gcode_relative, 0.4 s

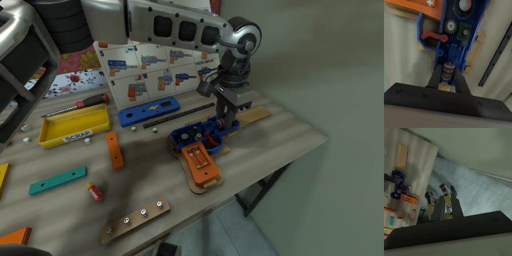R 322 -269 287, 0 0 -100, -26 -97 0, 15. L 459 -2 33, 0 0 -100, 78 63 0, 30. Base. Head 12 45. Camera 120 17 330, 69 15 -71, 21 -98 0

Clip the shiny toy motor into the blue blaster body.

T2 G91 G1 X-0.1 Y0.1 Z4.6
